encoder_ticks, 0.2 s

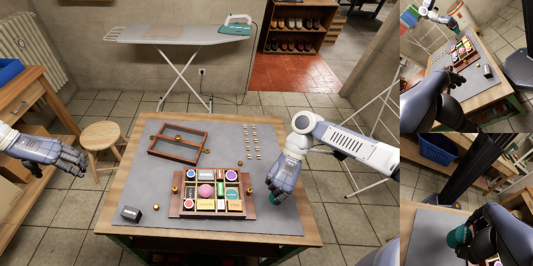R joints 61 77 -104 83 110 -94 -122, 362 -283 110, 0 0 -100, -80 59 0, 24, tips 15 19 125, 15 73 125, 7 44 64, -10 41 57, -22 42 52. L joints 70 68 -68 75 100 -104 -86, 430 363 212, 0 0 -100, 3 100 0, 96, tips 15 12 123, 21 -106 124, 4 -106 125, -13 -107 122, -28 -104 102. Torso joints 677. Base. Camera 112 -7 697, 67 -6 -74, -9 -100 0
2747,2923,861,2989,3302,982,654,24,15,19,125,15,73,125,7,44,64,-10,41,57,-22,42,52,2849,2824,1276,2896,3191,865,1072,96,15,12,123,21,-106,124,4,-106,125,-13,-107,122,-28,-104,102,677,0,0,2048

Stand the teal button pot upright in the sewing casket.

2694,2945,899,3006,3338,975,724,10,16,32,122,16,61,123,7,45,63,-10,42,56,-22,42,52,2848,2823,1276,2894,3190,866,1070,96,15,12,123,21,-106,124,4,-106,125,-13,-107,122,-28,-104,102,678,0,0,2048
